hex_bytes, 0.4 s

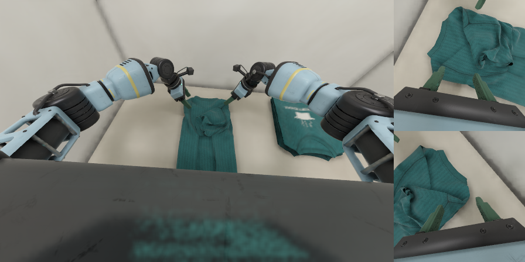R 175 494 519, -38 89 26, 53 -2 85, 76. L -43 479 483, 43 90 10, 7 8 -99, 66. Base. Camera 1371, 0 85 53, 100 0 0

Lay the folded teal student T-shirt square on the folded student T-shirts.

84780485D83884B7C64957B76678B18928695C85E9800800800
